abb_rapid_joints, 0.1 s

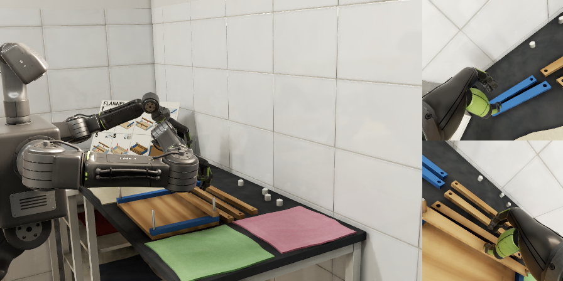R joints 82 19 -80 98 -134 91 -105, 535 -18 69, 1 -3 -100, 100 -1 1, 33, tips 15 23 124, 24 70 125, 7 71 125, -10 41 66, -22 40 59. L joints 78 45 -60 80 59 -77 30, 628 290 119, 0 0 -100, -100 0 0, 31, tips 15 -24 124, 24 -70 126, 7 -70 125, -10 -40 66, -22 -39 59. Torso joints 305. Base. Camera -142 -1356 549, 47 86 -21, 87 -49 -3
T_ROB_R: MoveAbsJ [81.7,19.4,-79.5,97.9,-133.9,90.7,-105.5], vmax, fine, tool0;
T_ROB_R: g_MoveTo 32.8;
T_ROB_R: Set_thumb [14.8,22.8,124.3];
T_ROB_R: Set_index [23.7,70.4,125.3];
T_ROB_R: Set_middle [6.7,70.8,125.3];
T_ROB_R: Set_ring [-9.9,40.6,65.8];
T_ROB_R: Set_little [-21.8,39.8,58.7];
T_ROB_L: MoveAbsJ [77.7,45.0,-59.7,80.5,58.9,-77.0,29.8], vmax, fine, tool0;
T_ROB_L: g_MoveTo 31.2;
T_ROB_L: Set_thumb [14.6,-23.7,124.3];
T_ROB_L: Set_index [24.0,-70.0,125.5];
T_ROB_L: Set_middle [6.6,-69.7,125.1];
T_ROB_L: Set_ring [-9.8,-40.3,65.8];
T_ROB_L: Set_little [-21.6,-39.3,59.3];
Set_torso [305.3];
Set_base [0.0,0.0,0.0];

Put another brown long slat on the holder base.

T_ROB_R: MoveAbsJ [82.5,17.8,-78.9,90.5,-132.6,86.4,-110.0], vmax, fine, tool0;
T_ROB_R: Set_thumb [14.8,22.3,124.3];
T_ROB_R: Set_index [23.7,71.1,125.3];
T_ROB_R: Set_middle [6.7,71.1,125.3];
T_ROB_R: Set_ring [-9.9,40.6,66.5];
T_ROB_R: Set_little [-21.7,39.8,59.1];
T_ROB_L: g_MoveTo 31.0;
T_ROB_L: Set_thumb [14.5,-23.2,124.5];
T_ROB_L: Set_index [23.2,-70.5,126.0];
T_ROB_L: Set_middle [6.5,-70.0,125.4];
T_ROB_L: Set_ring [-9.8,-40.4,65.8];
T_ROB_L: Set_little [-21.3,-39.6,59.0];
